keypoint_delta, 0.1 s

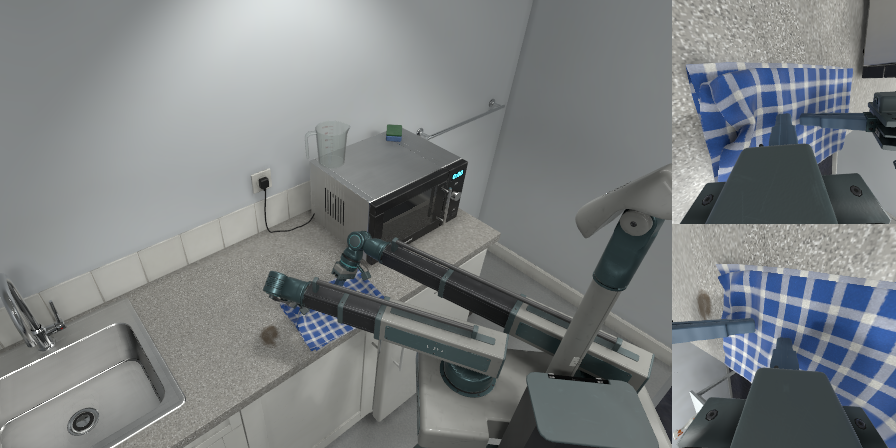R -11 1179 1059, -39 86 -33, 68 51 53, 0. L -70 1166 1037, 43 80 41, 65 -59 48, 0. Camera 2107, 0 62 78, 100 0 0

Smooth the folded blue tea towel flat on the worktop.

R501501501498497498498498498 L499502500499499501500499501
